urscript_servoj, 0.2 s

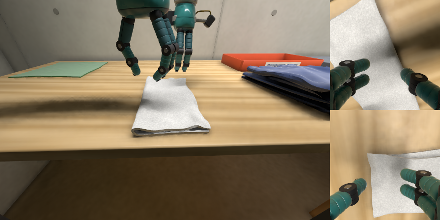R joints 106 34 -67 64 -93 92 48, 603 -46 68, -2 5 -100, -100 -6 2, 43, tips 0 -33 146, 12 28 147, -12 28 147. L joints 107 46 -70 108 89 -92 -29, 450 37 88, 3 -1 -100, 41 91 1, 40, tips 0 29 146, 12 -28 147, -12 -28 147. Torso joints 405. Base. Head 0 32. Camera 188 0 154, 85 0 -53, 0 -100 0
servoj([1.8490, 0.5977, -1.1760, 1.1133, -1.6202, 1.5991, 0.8428]) # right
rq_move(167) # right
set_thumb([0.000, -0.033, 0.146]) # right
set_index([0.012, 0.028, 0.147]) # right
set_middle([-0.012, 0.028, 0.147]) # right
servoj([1.8595, 0.7995, -1.2215, 1.8791, 1.5620, -1.5994, -0.5080]) # left
rq_move(175) # left
set_thumb([0.000, 0.029, 0.146]) # left
set_index([0.012, -0.028, 0.147]) # left
set_middle([-0.012, -0.028, 0.147]) # left
set_torso([0.405])
set_base([0.000, 0.000, 0.0000])
set_head([0.0012, 0.5593])

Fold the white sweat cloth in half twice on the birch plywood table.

servoj([1.8494, 0.5908, -1.1712, 1.0891, -1.6100, 1.6042, 0.8328]) # right
rq_move(194) # right
set_thumb([0.000, -0.027, 0.145]) # right
set_index([0.012, 0.022, 0.146]) # right
set_middle([-0.012, 0.022, 0.146]) # right
servoj([1.8477, 0.8177, -1.2125, 1.8255, 1.5615, -1.5892, -0.7422]) # left
